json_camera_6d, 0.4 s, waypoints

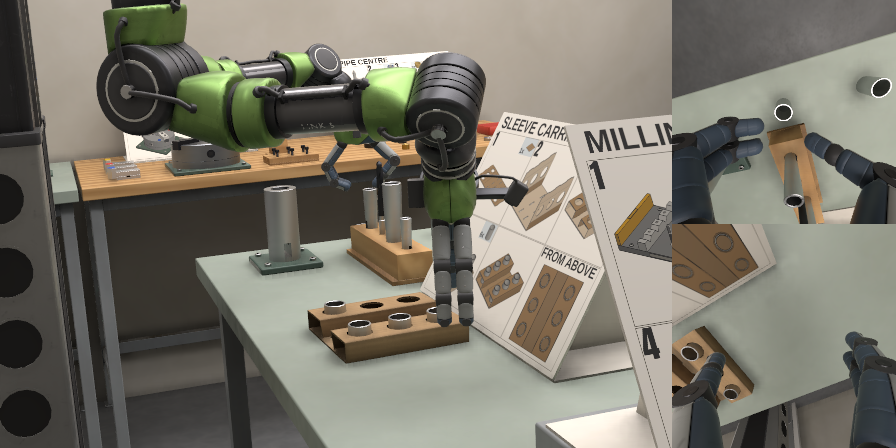R 133 78 1135, 6 98 20, -10 21 -97, 126, tips 0 -75 145, 12 74 147, -12 74 147. L 47 -64 1862, 6 98 21, 100 -5 -9, 39, tips 0 29 130, 12 -27 130, -12 -28 130. Base. Camera 1284, -6 -98 -21
{"right": {"position": [0.133, 0.078, 1.135], "rotation": [0.993, -0.042, -0.108, -0.097, 0.209, -0.973], "gripper": 0.126, "thumb": [0.000, -0.075, 0.145], "index": [0.012, 0.074, 0.147], "middle": [-0.012, 0.074, 0.147]}, "left": {"position": [0.047, -0.064, 1.862], "rotation": [0.076, -0.210, 0.975, 0.995, -0.047, -0.088], "gripper": 0.039, "thumb": [0.000, 0.029, 0.130], "index": [0.012, -0.027, 0.130], "middle": [-0.012, -0.028, 0.130]}, "base": [0.000, 0.000, 0.000]}

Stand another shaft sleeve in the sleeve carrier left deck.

{"right": {"position": [0.133, 0.078, 1.135], "rotation": [0.994, -0.046, -0.100, -0.089, 0.209, -0.974], "gripper": 0.126, "thumb": [0.000, -0.076, 0.146], "index": [0.012, 0.073, 0.147], "middle": [-0.012, 0.074, 0.147]}, "left": {"position": [0.052, -0.027, 1.869], "rotation": [0.082, -0.218, 0.973, 0.994, -0.052, -0.095], "gripper": 0.040, "thumb": [0.000, 0.029, 0.129], "index": [0.012, -0.027, 0.130], "middle": [-0.012, -0.028, 0.131]}, "base": [0.000, 0.000, 0.000]}
